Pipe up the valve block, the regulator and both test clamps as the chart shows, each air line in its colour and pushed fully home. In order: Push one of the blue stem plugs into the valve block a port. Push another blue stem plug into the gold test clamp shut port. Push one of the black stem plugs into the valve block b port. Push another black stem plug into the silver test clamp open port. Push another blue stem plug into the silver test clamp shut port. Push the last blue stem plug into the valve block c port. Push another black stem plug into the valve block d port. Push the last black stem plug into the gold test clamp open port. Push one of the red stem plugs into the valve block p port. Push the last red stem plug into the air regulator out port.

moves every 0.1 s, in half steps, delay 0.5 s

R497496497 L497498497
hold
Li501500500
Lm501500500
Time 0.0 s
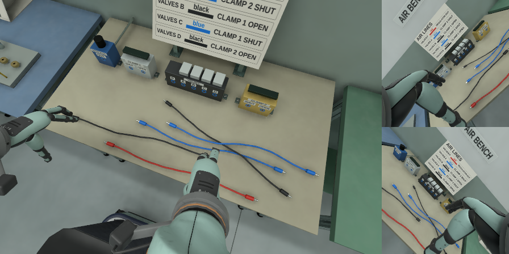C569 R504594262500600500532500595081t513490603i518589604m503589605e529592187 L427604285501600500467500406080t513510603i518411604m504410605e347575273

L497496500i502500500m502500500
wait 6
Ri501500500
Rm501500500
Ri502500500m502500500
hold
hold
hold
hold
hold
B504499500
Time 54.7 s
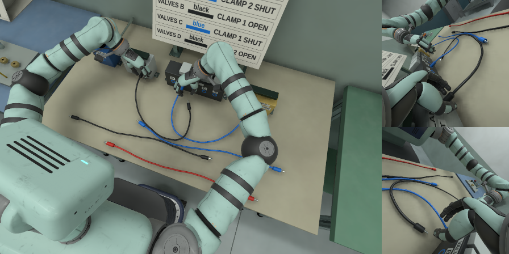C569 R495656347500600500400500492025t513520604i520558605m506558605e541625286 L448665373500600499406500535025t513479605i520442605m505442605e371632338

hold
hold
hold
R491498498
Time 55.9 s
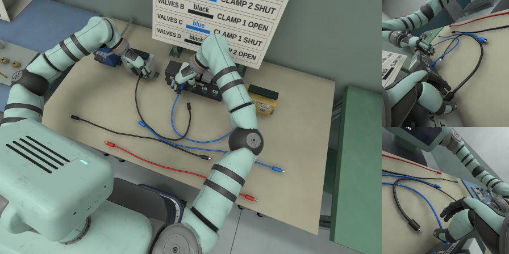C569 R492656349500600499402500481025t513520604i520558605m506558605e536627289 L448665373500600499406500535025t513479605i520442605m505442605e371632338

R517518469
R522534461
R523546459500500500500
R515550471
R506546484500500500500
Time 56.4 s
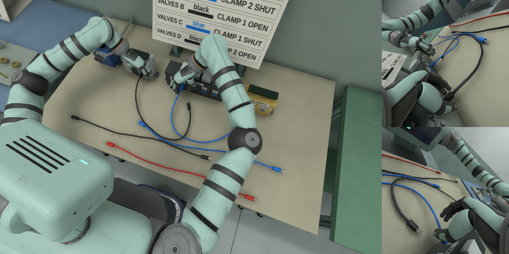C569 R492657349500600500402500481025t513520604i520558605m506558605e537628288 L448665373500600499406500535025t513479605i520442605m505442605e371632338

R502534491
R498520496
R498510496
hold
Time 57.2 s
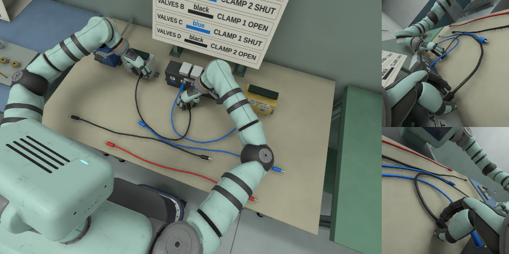C569 R497673340500600500402500482025t512520604i520558605m506558605e546638281 L448664373500600499406500535025t513479605i520442605m505442605e371632338

R500500497
Rm500495500
R499500499t501505500i500496500m500495500
Rt501505500i500496500m500495500
Rt500505500i500496500m500495500
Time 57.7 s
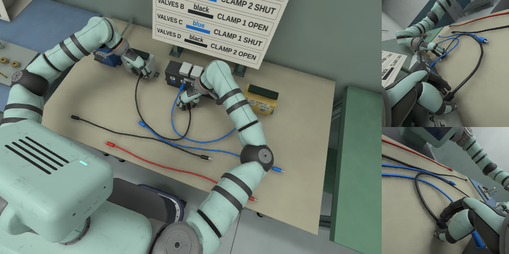C569 R497673340501600500402501482025t512520604i520558605m506557605e546638281 L448665373500600499406500535025t513479605i520442605m505442605e371632338

Rt500506500i500496500
Rt500507499i500496500
Rt500504499i500501500
Rt501512496i499497499m499495498
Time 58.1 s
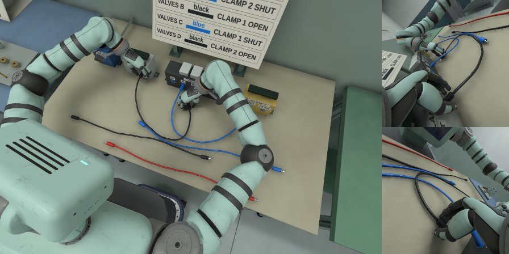C569 R497673340501600500402501482016t513523605i520552605m506551605e546638281 L448665373500600499406500535025t513479605i520442605m505442605e371632338

Rt502520493i498493497m499491496
Rt503525490i498489496m499488494
R500498497
R500486494500502500500t502523491i499489496
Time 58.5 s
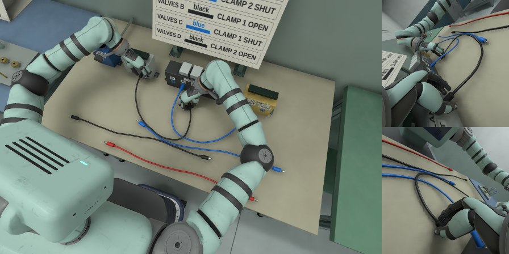C569 R497672340501600500402501482012t513525605i520549605m506549605e546638281 L448664373500600499406500535025t513479605i520442605m505442605e371632338

R501474490500506500500
R500468492501516501500
R498470496501524501500
R500474500500528500500
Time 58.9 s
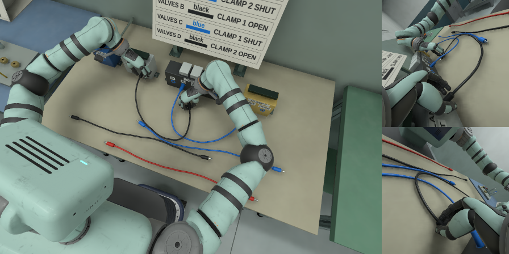C569 R497673340501600500402501482008t513527604i519549605m506548605e546638281 L448665373500600499406500535025t513479605i520442605m505442605e371632338

R499478504499532501500
R496484507499532501500
R495490509500530500500
R496494507500528500500
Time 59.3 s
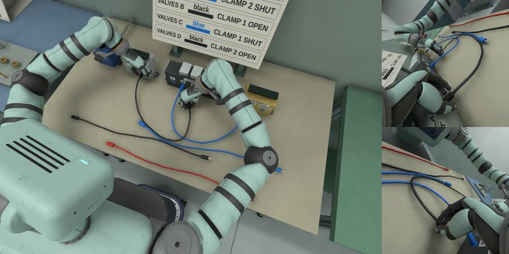C569 R497667339501600501400501493008t513527604i520548605m506548605e549635278 L448664373500600499406500535025t513479605i520442605m505442605e371632338

R497496506501524501500
R497498503501518501500
R499500499500512500500
R499500499501508499500
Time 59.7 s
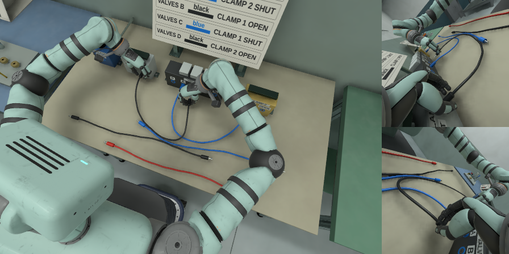C569 R496664341500600500401501517008t513527604i520548605m506548605e551633276 L448665373500600499406500535025t513479605i520442605m505442605e371632338

hold
hold
R500498497
hold
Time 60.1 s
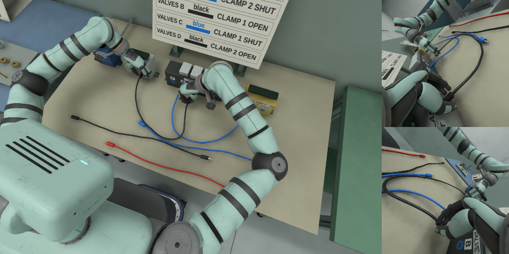C569 R496664342500600500405500531008t513527604i520548605m506548605e553633274 L448664373500600499406500535025t513479605i520442605m505442605e371632338

hold
R502498513497502500500
R504496525
R506496527
R507496522500500500500
R507496517
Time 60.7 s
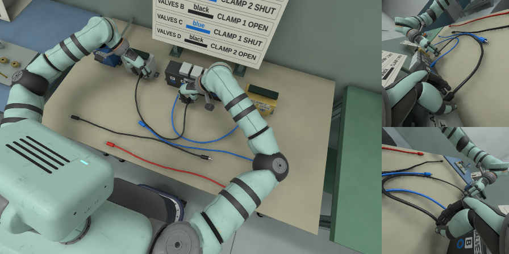C569 R496665343500600500406500533008t513527604i520548605m506548605e553633274 L448664373500600499406500535025t513479605i520442605m505442605e371632338

R505498510
R505498507
R503498505
hold
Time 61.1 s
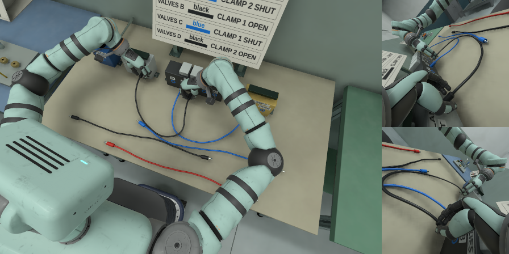C569 R497664348500600498406501534008t513527604i520548605m506548605e549633278 L448665373500600499406500535025t513479605i520442605m505442605e371632338

R500498500
Rt503523491m498488494
hold
hold
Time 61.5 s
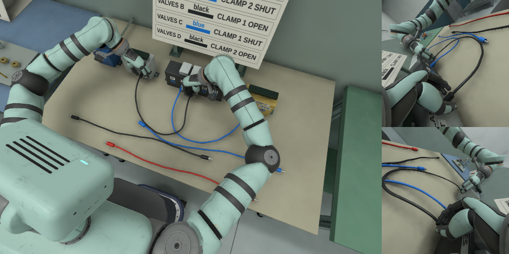C569 R498665351500600499406500534008t513527604i520548605m506548605e548633280 L448664373500600499406500535025t513479605i520442605m505442605e371632338

R501496501t505531485i497486494m499484491
R503496503t505533484i497485493m499483490
R504496504t505534482i496483492m499482489
R505498507
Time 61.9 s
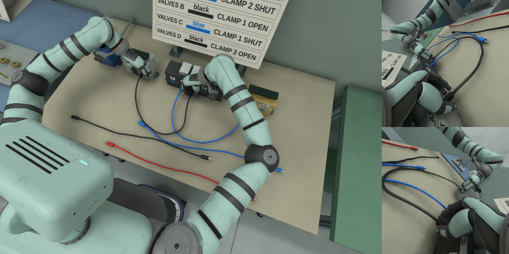C569 R498665351500600499406501534008t512527604i520548605m505548605e548633280 L448664373500600499406500535025t513479605i520442605m505442605e371632338

R506498508
R506498508
R506498511t504536481i492486494m498482491
R508498512
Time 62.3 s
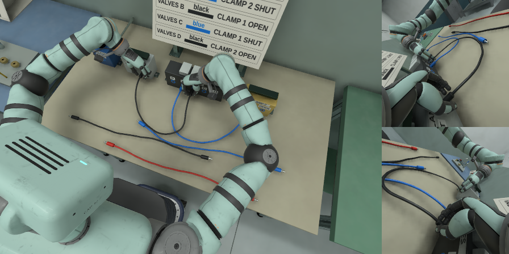C569 R499664352500600499406501534008t513527604i523547605m506548605e547633280 L448664373500600499406500535025t513479605i520442605m505442605e371632338

R506498511
R505498507m497480489
R506498505
hold
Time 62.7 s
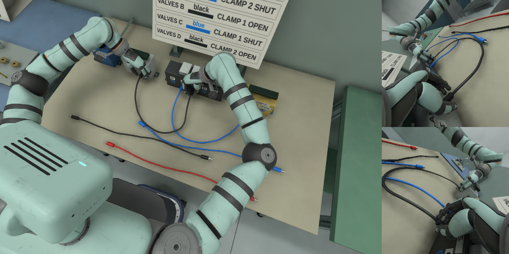C569 R499664354500600499406501533007t513528604i526547605m506548605e546633281 L448664373500600499406500535025t513479605i520442605m505442605e371632338

hold
R504498504t502528487i491487494m498484492
R503498500t500510497i497496499m499494498
R501498496t500499500i501500500m501500500
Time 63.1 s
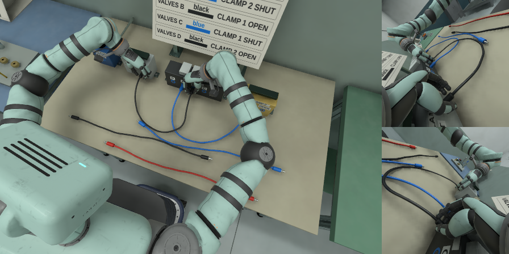C569 R500664354500600499406501533007t514528604i526548605m506548606e545633282 L448664373500600499406500535025t513479605i520442605m505442605e372632338

R502498491503500500500t500499500i503500500m501501500
R501498490t500499499i502501499m501502499
Rt500498499i501502499m500502499
Rt500495500i499506500m500505499
Rt499493500i498509500m499509499
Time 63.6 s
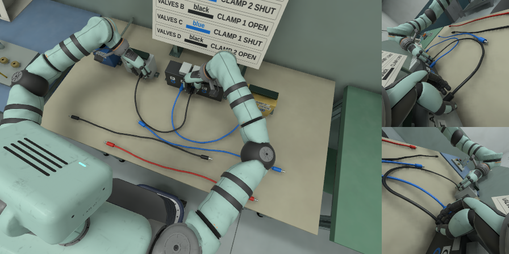C569 R500664354500600499406501533010t514527605i525549606m506549607e546633282 L448665373500600499406500535025t513479605i520442605m505442605e372632338

Rt499495500i496507500m499507499
Rt499498500i496503500m499503500
R499494499i496501500 L500494497
R498484496m500499500 L498482496
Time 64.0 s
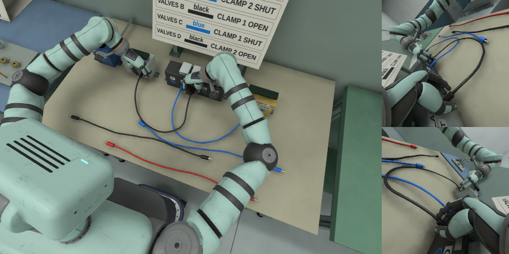C569 R500664353500600500406500533015t514525604i527552605m506553606e547633280 L448664373500600499406500535025t513479605i520442605m505442605e371632338

R498468496e496480502 L497468495
R497446492i499500500 L497446489
R495430488 L495428485
R492426482 L492426482
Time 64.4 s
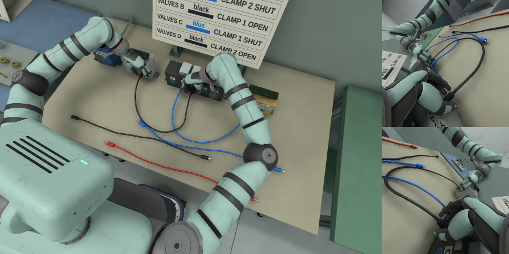C569 R500664353500600500406500533026t513520604i522558605m505559605e547633280 L448664373500600499406500535025t513479605i520442605m505442605e371632338

R490434481 L492434482e500462497
R493454483 L493454483
R495472485 L495472485
hold
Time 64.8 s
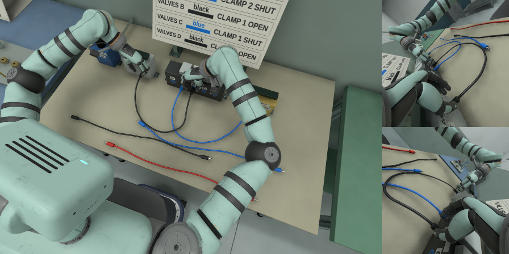C569 R499654352500600500406500533026t513520604i520558605m505558605e547626280 L448653372500600499406500535025t513479605i520442605m505442605e371626337

R498494496 L498494496
hold
hold
B500501500
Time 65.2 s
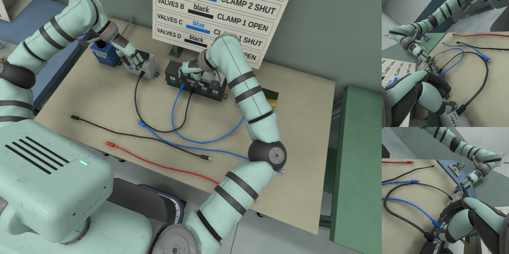C569 R498643348500600500406500533026t513520604i520558605m505558605e548621279 L446643368500600499406500535025t513479605i520442605m505442605e369620337

L500498497 B497507500
B493516500
B492520500
B494514500
R499498499
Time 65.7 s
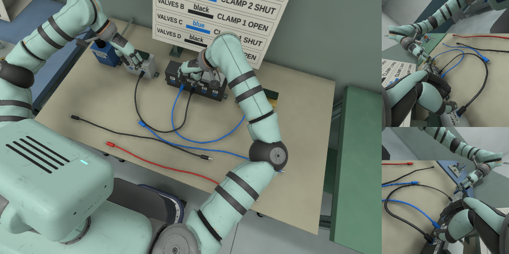C569 R497643348500600500406500533026t513520604i520558605m505558605e547621279 L446643368500600499406500535025t513479605i520442605m505442605e369619337

hold
hold
hold
hold
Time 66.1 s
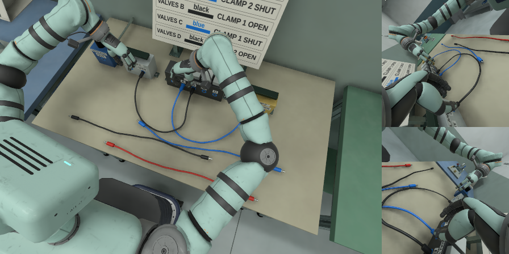C569 R488642348501600500406501533025t513520604i520558605m505558605e540621279 L437643368501600499406501535025t513479605i520442605m505442605e361619336

hold
hold
hold
hold
